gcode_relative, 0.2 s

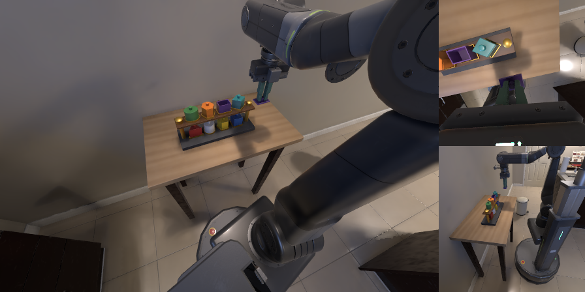R 271 351 1037, 1 -1 -100, 92 -40 1, 12. Base. Head 54 52. Camera -127 62 1349, 35 50 -79, 81 -58 0

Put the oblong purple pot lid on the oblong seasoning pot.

G91 G1 X-30.8 Y40.0 Z-2.3 A0.2 B-0.1 C-0.3 S0.3
